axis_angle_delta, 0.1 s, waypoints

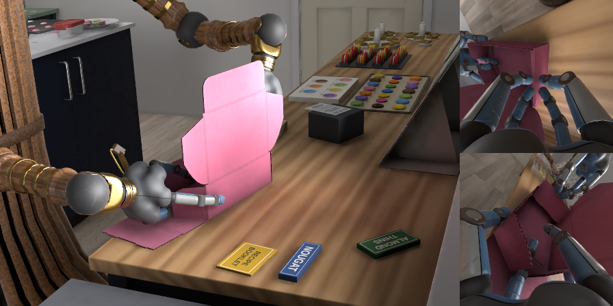R 593 -152 839, 23 91 -34, 97 -24 1, 155, tips 0 -80 178, 32 5 189, 1 95 179, -13 6 184. L 654 71 891, -9 -47 -88, -52 77 -36, 22, tips 0 21 179, 22 -2 180, 0 -21 179, -21 0 179. Base. Camera 1237 -1340 1411, -38 86 -34, 92 39 -5

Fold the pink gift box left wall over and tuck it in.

right position: 0.0 -0.2 -0.8; rotation: 0.93 0.04 -0.37 2.4; gripper: 14.0; thumb: 0.0 1.4 0.0; index: 0.0 0.0 0.0; middle: -0.1 -0.9 0.2; ring: -1.9 -0.3 0.5
left position: -0.2 -0.5 -0.6; rotation: 0.90 0.27 -0.35 1.2; gripper: 5.0; thumb: 0.0 1.1 0.0; index: 1.1 0.3 -0.2; middle: 0.4 -2.2 0.3; ring: -1.1 0.0 0.0
base: 0.0 0.0 -0.1
